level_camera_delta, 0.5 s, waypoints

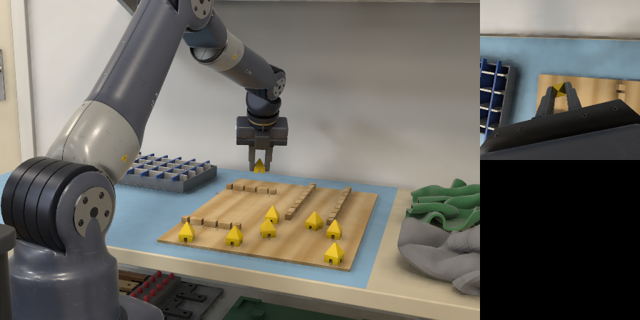R 52 318 1280, -1 91 42, 100 0 2, 24. Base. Camera 1171, 0 23 97, 100 -2 0

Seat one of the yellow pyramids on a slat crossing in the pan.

R456480520500506500492 B500500500
